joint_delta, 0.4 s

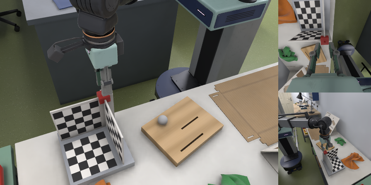R joints -37 100 171 189 0 -100 -143, 695 483 193, 1 0 -100, 0 -100 0, 27. Torso joints 583. Camera 799 894 615, -30 -61 -73, -91 41 3

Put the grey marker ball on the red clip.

R465495485484505501536517
